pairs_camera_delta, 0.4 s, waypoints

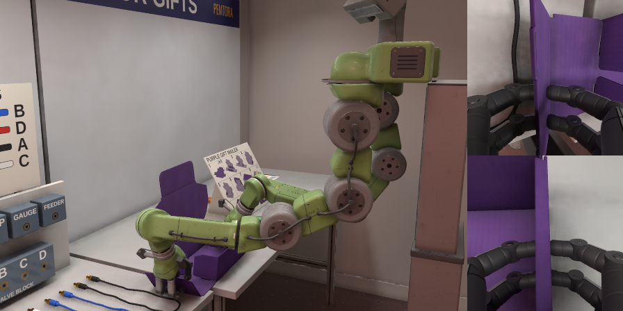R -39 307 1599, -48 80 37, 39 -18 90, 4, tips 18 -10 130, 18 10 130, -18 10 130, -18 -11 128. L -153 366 1267, 16 78 61, 38 -62 69, 0, tips 18 7 131, 18 -9 131, -18 -7 131, -18 9 131. Base. Camera 635, 0 -98 -20

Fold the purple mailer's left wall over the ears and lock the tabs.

R: position x=+0 y=+4 z=+1 rotation rx=+0.2 ry=+0.1 rz=+0.7 grip=-4 thumb thumb_x=+0 thumb_y=+7 thumb_z=-5 index index_x=+0 index_y=-11 index_z=-7 middle middle_x=+0 middle_y=-11 middle_z=-7 ring ring_x=+0 ring_y=+9 ring_z=-5 | L: position x=+4 y=-30 z=+4 rotation rx=-2.4 ry=-0.4 rz=+1.3 grip=-1 thumb thumb_x=+0 thumb_y=-9 thumb_z=-7 index index_x=+0 index_y=+17 index_z=-10 middle middle_x=+0 middle_y=+18 middle_z=-11 ring ring_x=+0 ring_y=-17 ring_z=-11 | base forward=+0 left=+0 turn_left=+0.0
